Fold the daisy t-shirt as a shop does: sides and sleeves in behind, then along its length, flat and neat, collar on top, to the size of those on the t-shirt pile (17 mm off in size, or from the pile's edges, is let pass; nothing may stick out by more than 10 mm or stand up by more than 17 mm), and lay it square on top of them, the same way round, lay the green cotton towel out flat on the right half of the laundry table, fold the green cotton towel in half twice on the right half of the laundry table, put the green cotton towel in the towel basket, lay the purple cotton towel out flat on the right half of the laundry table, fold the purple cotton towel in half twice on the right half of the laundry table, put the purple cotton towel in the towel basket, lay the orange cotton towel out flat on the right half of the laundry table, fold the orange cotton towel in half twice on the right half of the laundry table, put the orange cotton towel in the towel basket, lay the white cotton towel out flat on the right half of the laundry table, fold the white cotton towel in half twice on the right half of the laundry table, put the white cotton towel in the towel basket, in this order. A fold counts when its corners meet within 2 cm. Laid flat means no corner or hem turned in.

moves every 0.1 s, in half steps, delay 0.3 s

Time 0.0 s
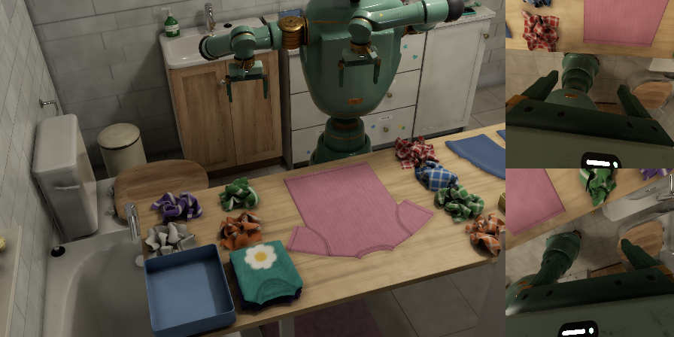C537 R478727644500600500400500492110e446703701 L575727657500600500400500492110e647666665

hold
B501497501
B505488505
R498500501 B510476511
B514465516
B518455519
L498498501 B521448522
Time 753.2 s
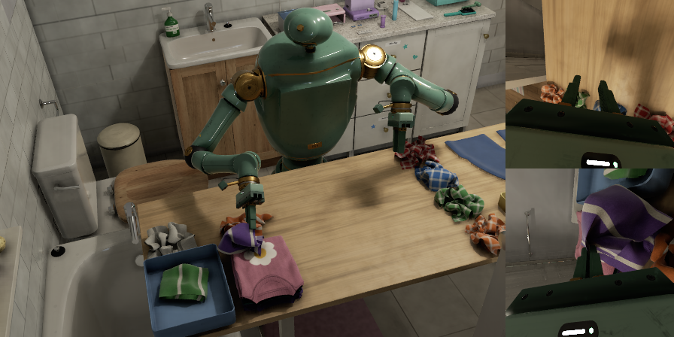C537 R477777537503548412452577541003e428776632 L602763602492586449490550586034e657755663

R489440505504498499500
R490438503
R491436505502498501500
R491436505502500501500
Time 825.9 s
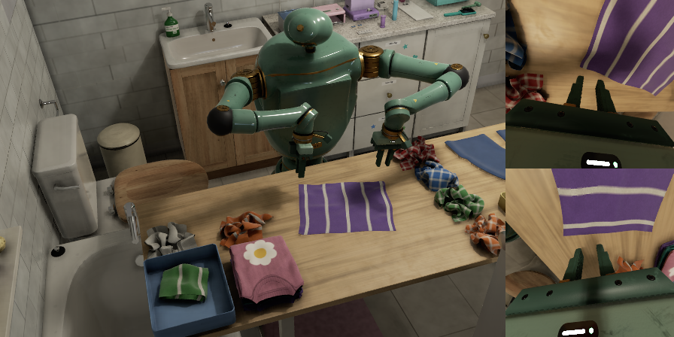C537 R519786609490598481518483403026e459716596 L593787617486599499403486482024e660727659

R512498478502482499500 L487496499500504494500
R518498468504474499500 L479496500500506492500
R524496460506468498500e491530498 L473498501500506492500
R527494455506464498500e498532499 L472498504502506491500
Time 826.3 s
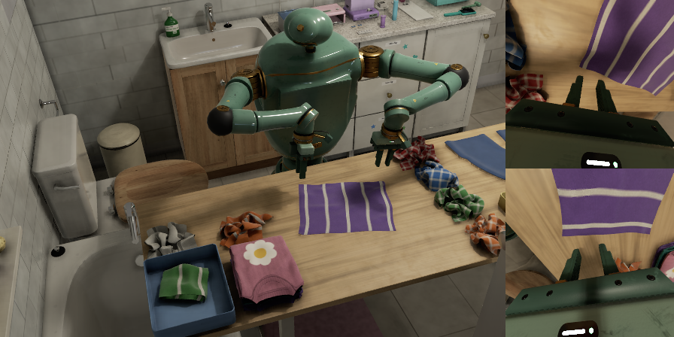C537 R520785607490598481522483404048e459716596 L592787617487599499402487483042e660727658

R526496453504464499500 L472498504501506489500
R526498453504464499500 L469498502499506490500
R529498455504464499500 L469500500499506490500
R531500456504464499500 L470500498500506492500
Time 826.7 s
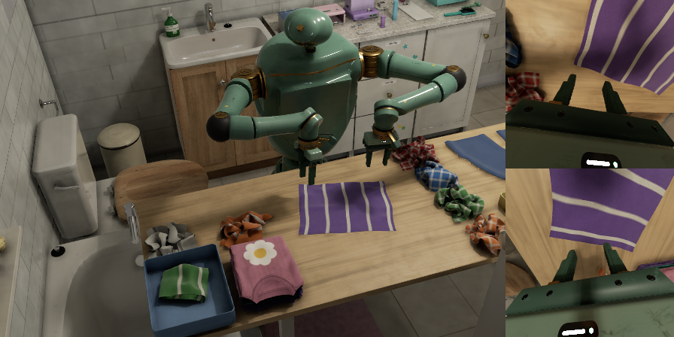C537 R526785598495598483544487411050e457722595 L587786617494600500401494488050e655725652

R532500458506464498500 L468500498500506492500
R532500458506464498500 L469502500500506492500
R532500458504464499500 L469502500500506494500
R534500457504464501500 L467502501499506498500
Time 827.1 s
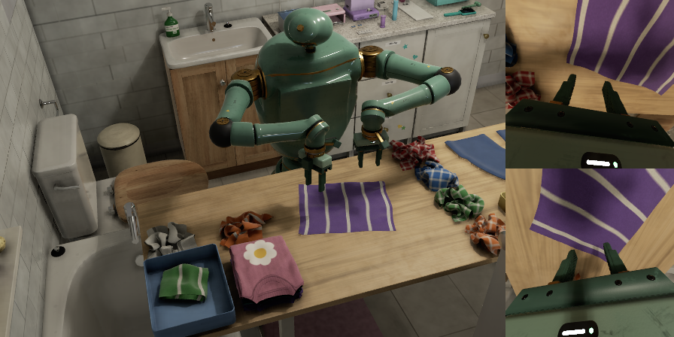C537 R532785588499599487566490426050e459727595 L580786617501600500400501492050e648722644

R536504457504464501500 L466504503501506502500
R538510456502466501500 L465508501501506504500
R538516456503466503500 L465510500499506504500
R540522458505464503500 L465516501499506502500
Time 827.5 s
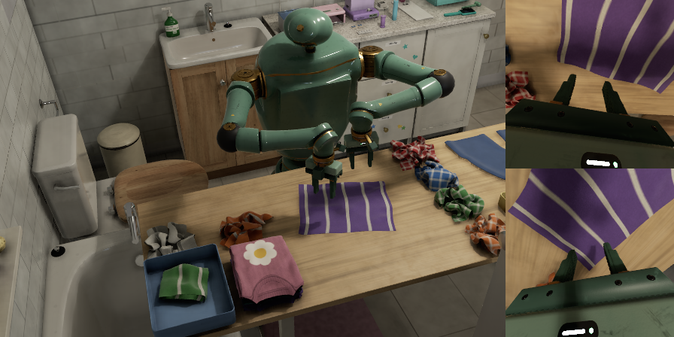C537 R539785579502600492584494446050e465731594 L573787617504600500400504497050e640721638

R543526459505464503500 L463522502499506502500
R543526459502464501500 L461524501499506504500
R543522461502466501500 L463522500
R536518471502472501500 L471518500501504502500
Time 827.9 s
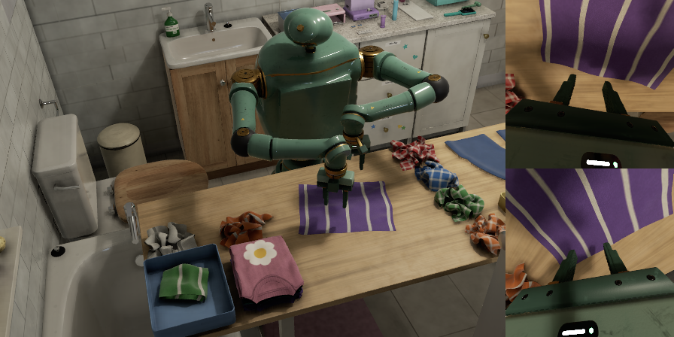C537 R547789569501600497595498470050e475736593 L566790617503600500400503501050e635723634

R526512480501482502500 L482514501501504502500
R514506490498490501500 L490508501
hold
hold
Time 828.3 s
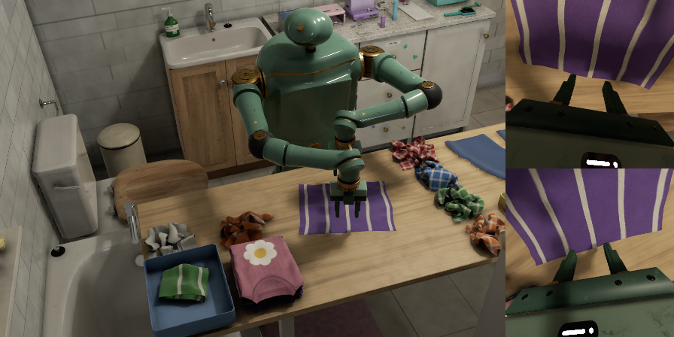C537 R555794562500600501600500492050e489740594 L559795617501600500400501505050e629727631

hold
hold
R499508502 L502508499
R497518503 L503518497
